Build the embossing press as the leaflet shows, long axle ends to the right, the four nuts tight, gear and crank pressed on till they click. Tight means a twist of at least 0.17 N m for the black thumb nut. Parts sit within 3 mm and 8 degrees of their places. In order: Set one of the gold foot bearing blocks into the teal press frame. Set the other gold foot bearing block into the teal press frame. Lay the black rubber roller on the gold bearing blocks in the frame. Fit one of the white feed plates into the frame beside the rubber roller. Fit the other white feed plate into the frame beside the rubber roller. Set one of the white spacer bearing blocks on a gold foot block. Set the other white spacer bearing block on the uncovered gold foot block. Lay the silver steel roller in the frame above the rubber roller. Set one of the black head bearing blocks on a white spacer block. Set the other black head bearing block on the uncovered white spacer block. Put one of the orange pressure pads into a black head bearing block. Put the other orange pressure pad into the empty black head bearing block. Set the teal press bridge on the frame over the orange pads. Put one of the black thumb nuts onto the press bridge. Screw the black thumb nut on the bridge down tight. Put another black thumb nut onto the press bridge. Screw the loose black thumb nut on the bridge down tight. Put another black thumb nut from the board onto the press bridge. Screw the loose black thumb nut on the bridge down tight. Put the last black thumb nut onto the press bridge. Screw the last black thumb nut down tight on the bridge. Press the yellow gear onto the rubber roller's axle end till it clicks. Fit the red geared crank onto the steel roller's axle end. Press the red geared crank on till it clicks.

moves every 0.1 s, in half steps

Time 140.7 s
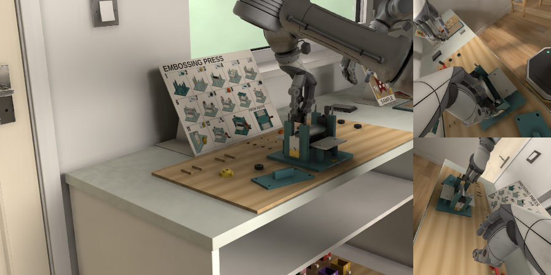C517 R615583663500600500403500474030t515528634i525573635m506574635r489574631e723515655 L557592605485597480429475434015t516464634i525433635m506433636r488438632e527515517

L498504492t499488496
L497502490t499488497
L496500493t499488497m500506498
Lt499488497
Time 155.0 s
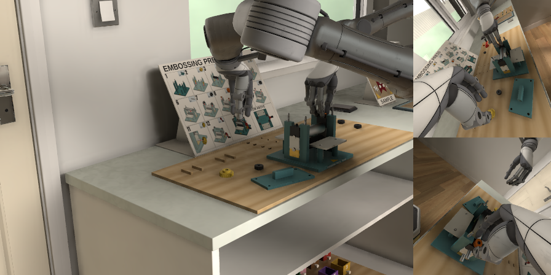C517 R578598624502600501429503430021t515532635i526569635m506569635r489544571e676523662 L516582567501600501474502403030t515472634i525426635m507426635r488425631e527521459

Rt500498500i500502500m500502500
R502496499t500497500i500504500m500503500
Ri500503500
hold
R503492501
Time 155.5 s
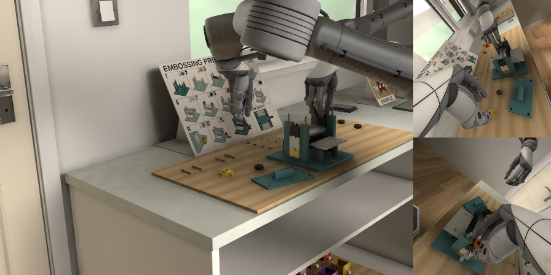C517 R578598624502600501429503430027t515529635i526572635m507572635r489544571e676523662 L516582567501600501474502403030t515472634i525426635m507426635r488425631e527521459

R503484501
R504474500e500488496
R503468498
R503456510500502500500t500499500i500502500m500502500
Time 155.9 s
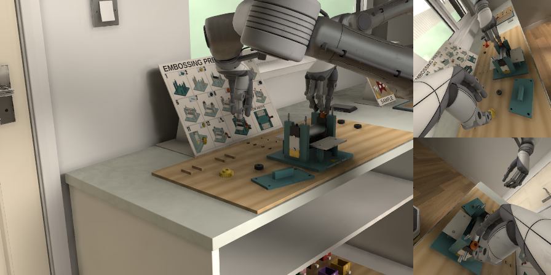C517 R578594625502600501429502430027t515529635i526572635m506572635r489544571e677521662 L516582567501600501474502403030t515472634i525426635m507426635r488425631e527521459

R504442530500506500500
R508450558500512500500
R512476583500518500500e525502504
R515496600500520500500e529508506
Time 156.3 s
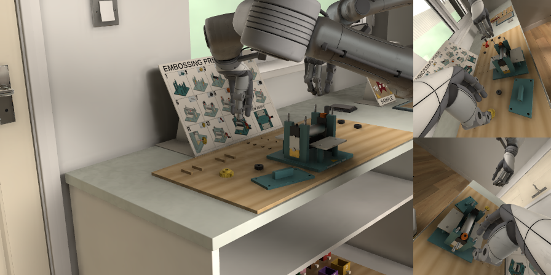C517 R579584636502600501423502436029t515528635i526574635m507574635r489544571e683519662 L516582567501600501474502403030t515472634i525426635m507426635r488425631e527521459

R518502603500522500500e527512507
R518502603500522500500e523514507
R517498601501522502500
R515496600501522502500
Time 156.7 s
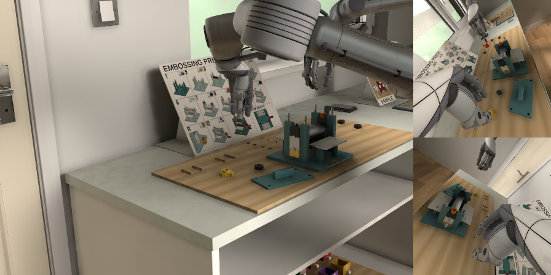C517 R582585656502600500415502448029t515528635i526574635m507574635r489544571e689522663 L516582567501600501474502403030t515472634i525426635m507426635r488425631e527521459

R515494600503522501500
R516502602502522499500e498512504
R515512605502522499500e493516504
R516526602501522502500e491526508
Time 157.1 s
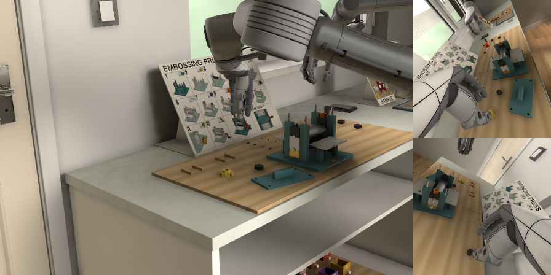C517 R586585682502600499406502465029t515528635i526574635m507574636r489544571e690525664 L516582567501600501474502403030t515472634i525426635m507426635r488425631e527521458

R513540597501522502500e484532509
R513552590503522501500e480536509
R514564580503522501500e481542511
R514574571503520501500e477544511
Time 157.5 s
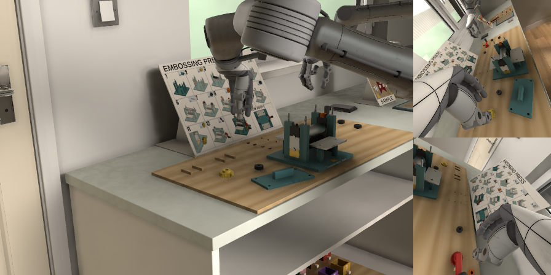C517 R588597702501600499402501481029t515528635i526574635m507574636r489544571e687533666 L516582567501600501474501403030t515472634i525426635m507426635r488425631e527521458

R508580565503518501500
R506580557503516501500 L502498499
R508572549503514501500
R506556538501512502500
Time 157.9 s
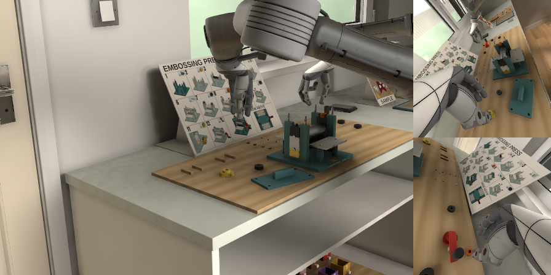C517 R590612714501600499400501492029t515528635i526574635m507574636r489544571e683543668 L516582567501600501474501403030t515472634i525426635m507426635r488425631e527521458

R503540526501508502500
R501524513503504501500
R500510504
hold
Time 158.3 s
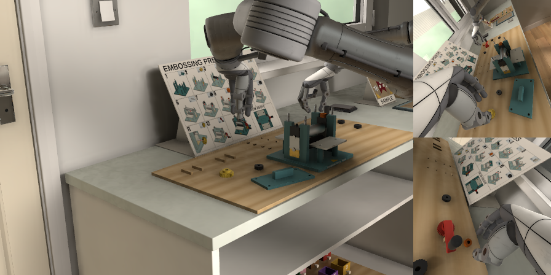C517 R591620720501600499400501497029t515528635i526574635m507574635r489544571e681548669 L516582567501600501474501403030t515472634i525426635m507426635r488425631e527521458

hold
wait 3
R501496497
hold
hold
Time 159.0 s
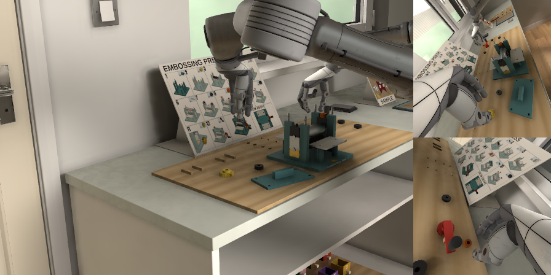C517 R590620720501600500400501497029t515528635i526574635m507574635r489544571e681548669 L516582567501600501474501403030t515472634i525426635m507426635r488425631e527521458

R502498496
hold
R502498496
R503504489500502500500e496498500
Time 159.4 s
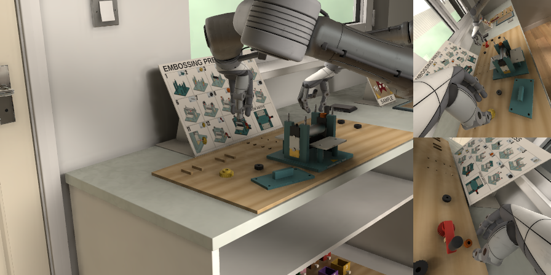C517 R590620720501600500400501497029t515528635i526574635m507574635r489544571e681548669 L516582567501600501474501403030t515472634i525426635m507426635r488425631e527521458

R502512480e498496501
R502518480e501506502
R505522485e497508502
R504522491498500501500e496514500
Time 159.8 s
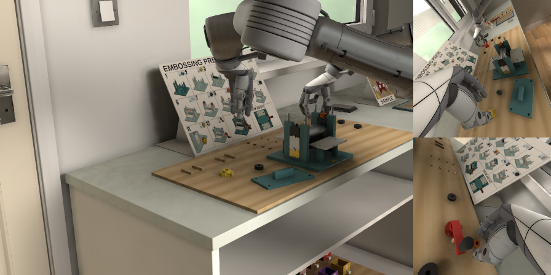C517 R591624716501600500400501498029t515528635i526574635m507574635r489544571e683547669 L516582567501600501474502403030t515472634i525426635m507426635r488425631e527521458

R501516495
hold
R502500499
Rt501504500i500498500m500498500
Rt501507500i500495500m500495500
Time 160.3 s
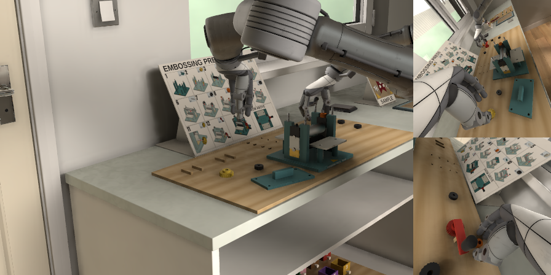C517 R591626716500600499400500498028t515529635i526573635m507573636r489544571e683548669 L516582567501600501474502403030t515472634i525426635m507426635r488425631e527521459

Ri500495500m500495500
Rt501506500i500495500m500495500
Ri500495500m500495500
Rt501508498i500497499m500497499r500500499
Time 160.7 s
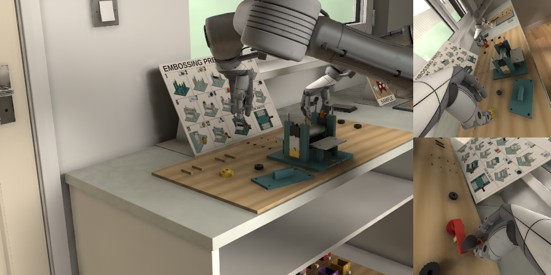C517 R591626716500600499400500498016t516535635i526566636m506566636r489544571e683548669 L516582567501600501474501403030t515472634i525426635m507426635r488425631e527521459

Rt502515495i499494498m500494497r500500497
Rt500501499i500498500m500499500r500499500
Rt500499500i499500500m500501501r500500501
Rt500503499i499498499m500499500r500500501
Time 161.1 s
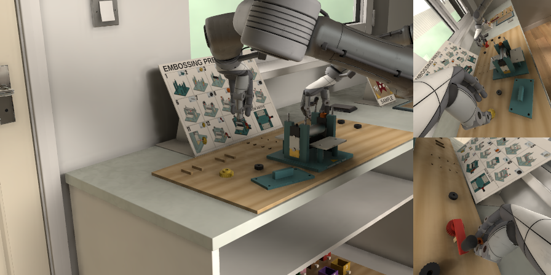C517 R591626716500600499400500498013t516537634i525566635m507565635r489543571e683548669 L516582567501600501474501403030t515472634i525426635m507426635r488425631e527521459

Rt501510497i499497498m500497498r500500497
Rt501510497i500496499r500500497
Rt501510498i500495499m500496499r500500497
R503488498t500511497i499493499m500496499r500500497
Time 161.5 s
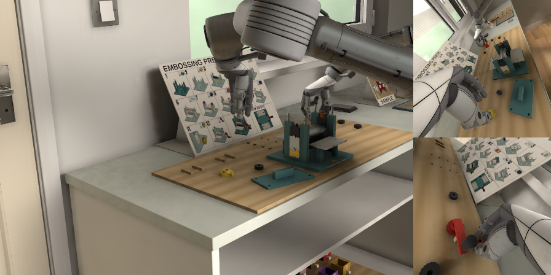C517 R591626716500600499400500498010t517540634i526567635m507564635r489544567e683548669 L516582567501600501474501403030t515472634i525426635m507426635r488425631e527521458

R502468496t500510497i499493498r500500497
R502442496500496500500t500509497i499494498r500500497
R501420495500494500500t500506498i499496498m500498499r500501497e498468497
R499408491500492500500t500504499i499497499r500501497e499464494
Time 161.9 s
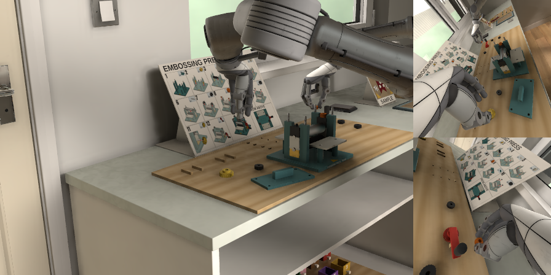C517 R591615715500600499400500495010t517539634i526566635m507564635r489544564e684543668 L516582567501600501474501403030t515472634i525426635m507426635r488425631e527521458

R497400483500488500500t500503499m500499499e498462492
R492404467500486500500t500503499r500501500e498460492
R488410451500484500500t500503499m500499500e498462492
R483424436500482500500t500504499r500501501e498466492
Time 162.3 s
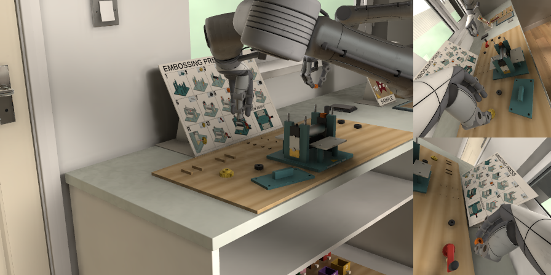C517 R589593707500600500401500484011t517538634i525566635m507564635r489545563e686533667 L516582567501600501474501403030t515472634i525426635m507426635r488425631e527521459

R476444419499482498500t500506498e495470491
R473464409497482499500t500506498e492476493
R471480406498482501500t500505498e490482494
R468488405498484501500t500504499e485486495
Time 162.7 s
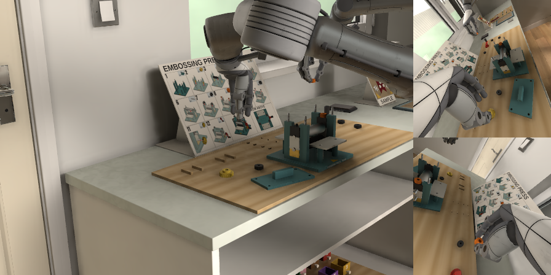C517 R582586688500600500404500471011t517539634i525566635m507565635r489546563e687527665 L516582567501600501474501403030t515472634i525426635m507426635r488425631e527521459

R469494403498484501500e481490495
R470498397500484500500t500506499i500496499m500498499r500500499e478488494
R472502393500484500500t500506499e476490495
R471502392498482501500t500506499e471490494
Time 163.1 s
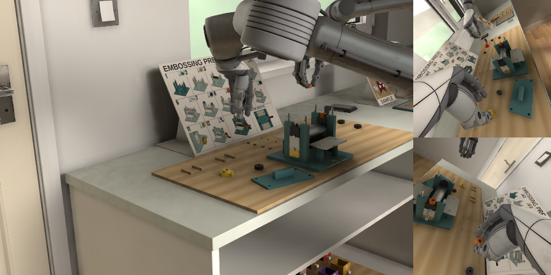C517 R575586665500600500409500459010t517539634i526566635m507564635r489546562e684523663 L516582567501600501474502403030t515472634i525426635m507426635r488425631e527521459

R473504395498482501500t500504498i499497499
R473502395498484501500t499503499m500499500r500500501
R473500398497484499500t499502499i499498499r500500502
R472498401498484501500t499503500r500499502e451490487
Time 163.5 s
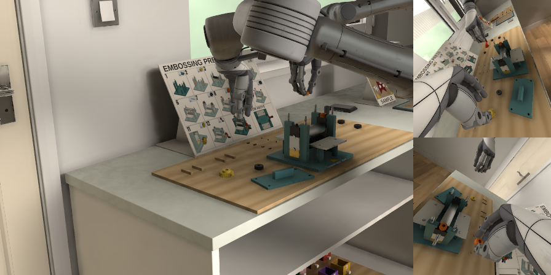C517 R569587645501600500414500449011t516538634i525566635m507564635r489545563e677521662 L516582567501600501474501403030t515472634i525426635m507426635r488425631e527521459

R470498402498484501500t500504499e449486484
R472498401498484501500t500505499e449492484
R475498399498484501500t500504499i500498500e448492482
R477498398500484500500t499503499r500500501
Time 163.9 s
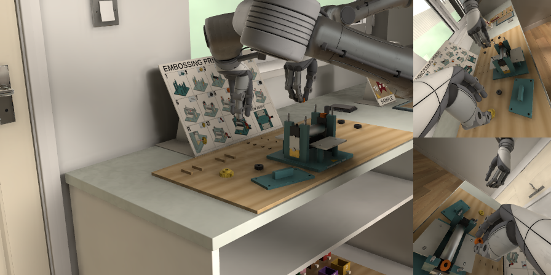C517 R562587620501600499422500438011t517538634i526567635m507564635r489545564e666517657 L516582567501600501474502403030t515472634i525426635m507426635r488425631e527521459

R474496397500484500500t499502500i500498500
R477504409498486501500t499501500m500500499r500500502
R481520432498488501500t499501500i500499500e452508482
R487532461t500501499m500501500r500499502
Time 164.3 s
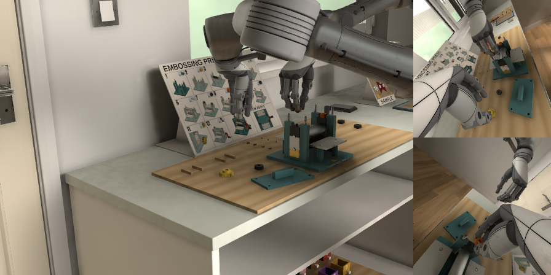C517 R557590603501600499428501430012t516538635i526566636m507565635r489545566e654516652 L516582567501600501474502403030t515472634i525426635m507426635r488425631e527521459

R494534485499498503500r500499502
R502526499
R504512502r500500502
Rt500504499i499498499m500498499r500500501
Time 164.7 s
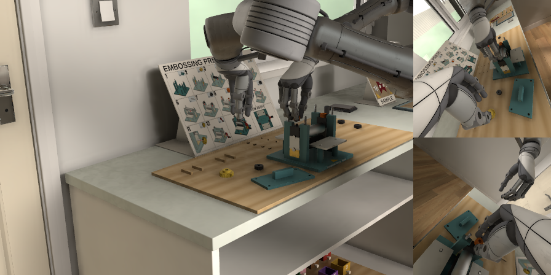C517 R556594602500600499428500430012t516537634i526567636m507565635r489544569e652519652 L516582567501600501474502403030t515472634i525426635m507426635r488425631e527521459

Rt500505499i499497499r500501499
Rt500505499r500500497
Rt500506499i500497499m500498500
Rt500505499r500500497
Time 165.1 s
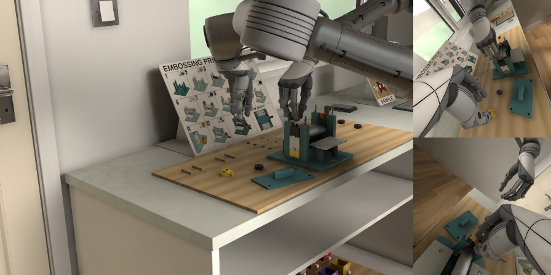C517 R556594602500600499428499430011t517539634i526566635m507565635r489544566e652519652 L516582567501600501474502403030t515472634i525426635m507426635r488425631e527521459

R505498501t500504499
Rt500503499i499498499m500499499r500501498
Rt500502499r500501500
Rt500501499i499499500m500501500r500500501
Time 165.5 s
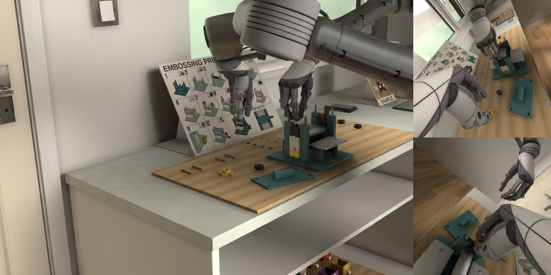C517 R556594602500600499428499430011t516538634i525566635m507565635r489545564e652519652 L516582567501600501474502403030t515472634i525426635m507426635r488425631e527521459

Rr500500502
R503500501t500506499i500497500m500499500
R503506501497498499500t500507498i500495499m500497499r500500499
R501512502496498498500t500507498r500501497
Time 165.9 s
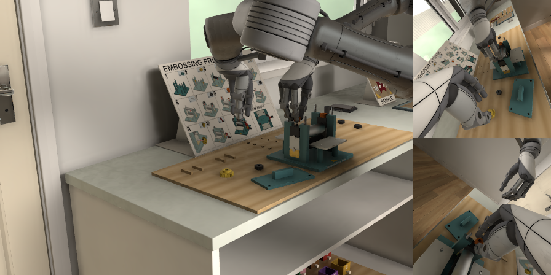C517 R556595602500600498429499430011t517539634i526566636m507565635r489545566e652520653 L516582567501600501474502403030t515472634i525426635m507426635r488425631e527521459

R499514503496500498500t500505498
R499512503497500499500t500503499i499497499m500498500
R503508501t500503500m500499500
R503506501t500503500r500499502
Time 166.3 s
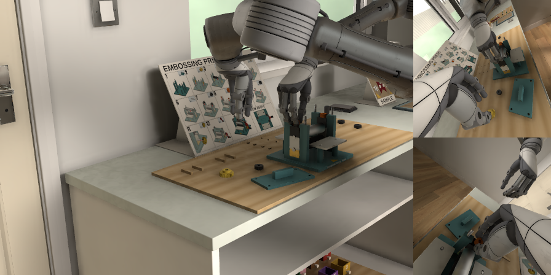C517 R556598603502600496429499430011t516538634i526566635m507564635r489546563e651523653 L516582567501600501474502403030t515472634i525426635m507426635r488425631e527521459

R503506501t500503499i500498499
R503508501t500502499r500499503
Ri500499500m500499500
Rt500501500r500499502
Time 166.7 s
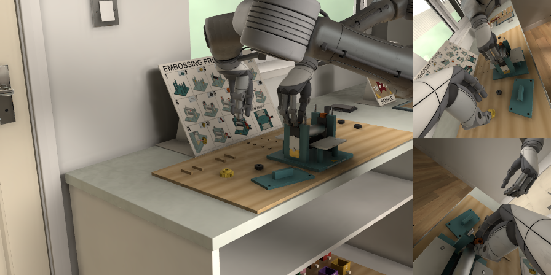C517 R556599603501600496429498430012t516538634i526566635m507565635r489544566e651523654 L516582567501600501474502403030t515472634i525426635m507426635r488425631e527521459

Rt500504500i499498500
Rt500504499
Rt500502499i500499499 L501496497
Rt500500499i500499500m500499500 L485488483
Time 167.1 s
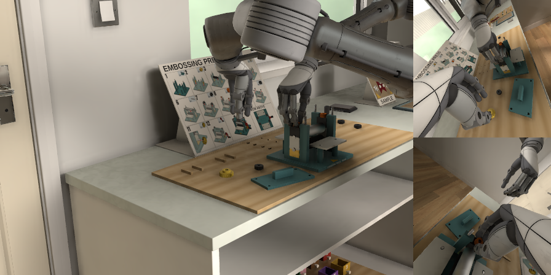C517 R556599603501600496429498430011t516538634i526566636m507565635r489544567e651523654 L516582567501600501474502403030t515472634i525426635m507426635r488425631e527521458

Ri501500500 L468482465
Rt500499500m500501500 L449486449
R503500501i500501500 L436492438
Rt500499500m500502500 L435498436r500501500
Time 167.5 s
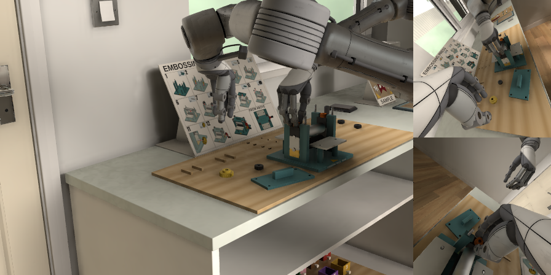C517 R556599603501600496429498430014t516537634i527567636m507566635r489544567e651523654 L503580554501600502474502403030t515472634i525426635m507426635r488425631e529523452

R503496501t499497500i499504500m500503500 L443500443e505504485
R504488500t499493500i500506500m500507500r500500501 L461506458
R503480498i500505500m500505500r500500503e500492496 L479510473
R502472499t499495500i500502500r500500503e499490494 L492508486
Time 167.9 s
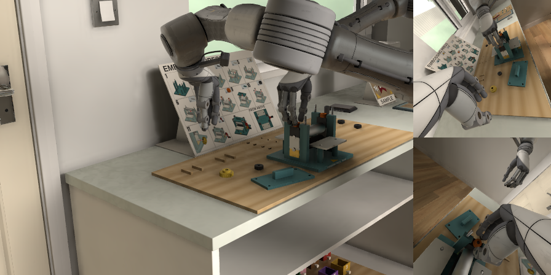C517 R556597603501600496429498430025t515531634i526572636m507572635r489544568e651522653 L495581547502600502474502404030t515472634i525426635m507426635r488426631e531524448

R500464500500498500500t500498500r500500503e498492497 L500502496
R497464490500486500500t499497500i499502500m500503500
R495472480500476500500
R493490472500468500500
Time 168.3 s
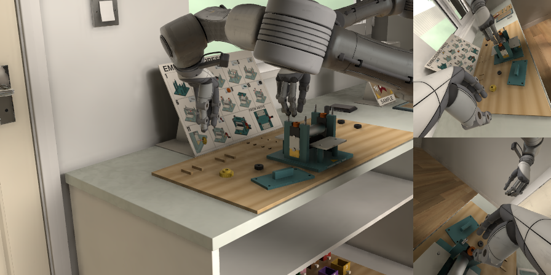C517 R555590601502600497436499423030t515528634i525574636m507574635r489544571e649523653 L495582546501600501474502403030t515472634i525426635m507426635r488426631e531524448

R489504469500464500500
R488512468500464500500
R487516466501464502500e447536477
R488516468501464502500
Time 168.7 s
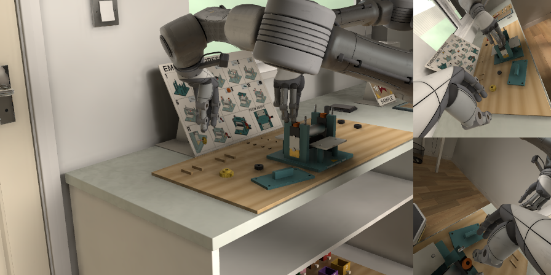C517 R551593593502600498463499407031t515527634i525575636m507575635r489544571e640531650 L495582546501600501474502403030t515472634i525426635m507426635r488426631e531524448

R489516469500464500500
R487518470500464500500
R487520470501464502500
R490520471503464501500
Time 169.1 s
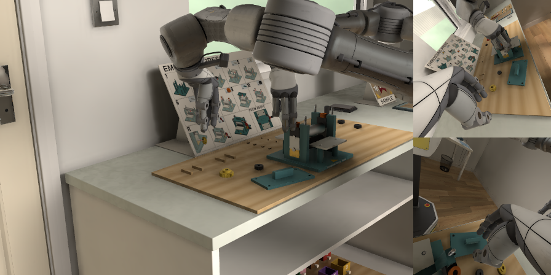C517 R548597586502600499490499401031t515527634i525575636m507575635r489544571e629539644 L495582546501600501474502403030t515472634i525426635m507426635r488426631e531524448

R493522472503464501500e453528460
R494524474501464502500e455526459
R492526475500464500500e455530455
R492528475500464500500e458530453
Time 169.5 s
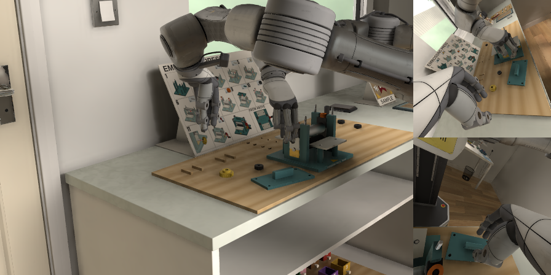C517 R546603581502600500514499401031t515527634i525575636m507575635r489544571e620545636 L495582546501600501474502403030t515472634i525426635m507426635r488426631e531524448

R492530475501466502500e457528451
R492534475501464502500e459528445
R494536474501464502500
R494530478503472501500
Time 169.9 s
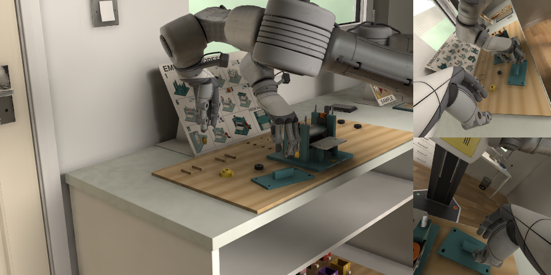C517 R544611575501600500543499410031t515527634i525575636m507575635r489544571e612551625 L495582546501600501474502403030t515472634i525426635m507426635r488426631e531525448

R495524487503478501500
R499512494
hold
hold
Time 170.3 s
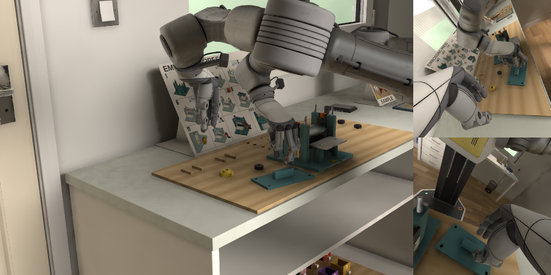C517 R543614574501600501549500413031t515527634i525575636m507575635r489544571e609553620 L495582546501600501474502403030t515472634i525426635m507426635r488426631e531524448

hold
R503514498
R503530498 L502498499
R504534500
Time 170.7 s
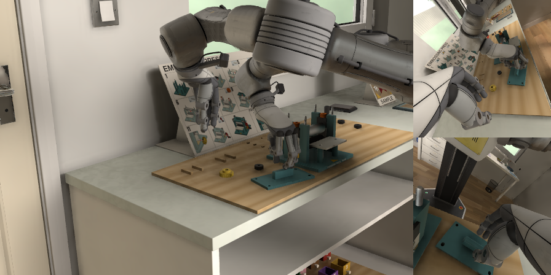C517 R543617574501600501549500413031t515527634i525575636m507575635r489544571e608556620 L495582546501600501474502403030t515472634i525426635m507426635r488426631e531525448

R504530500499502503500
R504526500
R503520501
R503512501
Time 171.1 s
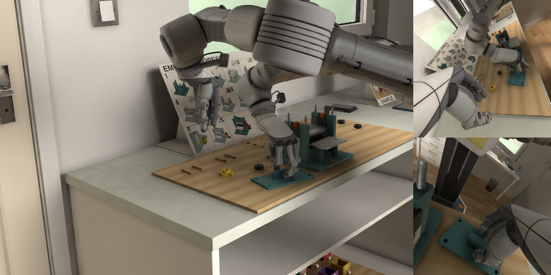C517 R543624574500600501548501413031t515527634i525575636m507575635r489544571e609560621 L495582546501600501474502403030t515472634i525426635m507426635r488426631e531524448

R503502501500500500500
hold
Rt500502500i500497500m500498500
Rt501505500i500494500m500495500
Ri500494500
